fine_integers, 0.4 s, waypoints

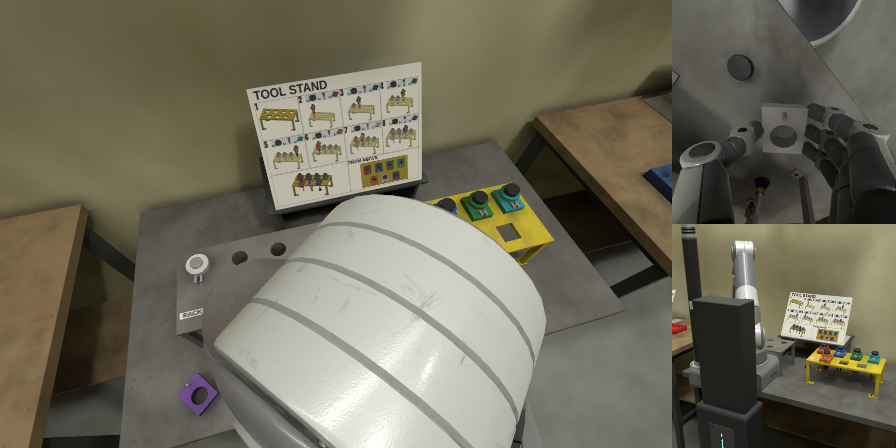R 383 263 77, 4 1 -100, -67 74 -2, 53, tips 0 -39 175, 30 37 178, 0 37 178, -30 37 178. Base. Camera 222 151 839, 52 -14 -84, -27 -96 0
38342,26301,7675,-11192,28951,-36,5292,0,-3914,17532,3034,3695,17812,0,3708,17772,-3034,3699,17814,0,0,0

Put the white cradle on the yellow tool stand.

38401,19939,19682,-10842,29126,-6,3802,0,-2433,17220,3034,2816,17587,0,2872,17593,-3034,2821,17591,0,1,-2
